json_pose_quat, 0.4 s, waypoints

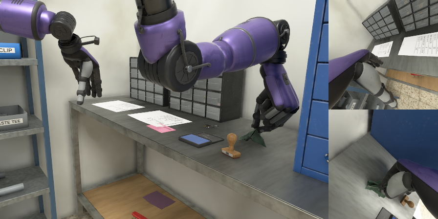R 608 -758 944, 33 41 -85, -55 -65 -52, 0, tips 27 73 215, 29 97 217, 12 79 110, -18 75 98, -39 74 89. L 764 -26 1007, 0 0 -100, -100 0 0, 168, tips 26 19 216, 37 -182 218, 7 -183 219, -22 -184 213, -49 -181 180. Camera -349 -502 1207, 97 11 -22, 11 -99 1
{"right": {"position": [0.608, -0.758, 0.944], "rotation": [0.257, -0.905, 0.327, -0.088], "gripper": 0.000, "thumb": [0.027, 0.073, 0.215], "index": [0.029, 0.097, 0.217], "middle": [0.012, 0.079, 0.110], "ring": [-0.018, 0.075, 0.098], "little": [-0.039, 0.074, 0.089]}, "left": {"position": [0.764, -0.026, 1.007], "rotation": [0.001, 0.707, -0.707, 0.001], "gripper": 0.168, "thumb": [0.026, 0.019, 0.216], "index": [0.037, -0.182, 0.218], "middle": [0.007, -0.183, 0.219], "ring": [-0.022, -0.184, 0.213], "little": [-0.049, -0.181, 0.180]}}

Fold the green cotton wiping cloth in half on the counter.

{"right": {"position": [0.600, -0.766, 0.936], "rotation": [0.254, -0.906, 0.327, -0.090], "thumb": [0.028, 0.088, 0.210], "index": [0.031, 0.083, 0.212], "ring": [-0.018, 0.076, 0.098], "little": [-0.038, 0.073, 0.089]}, "left": {"rotation": [0.000, 0.707, -0.707, 0.000]}}
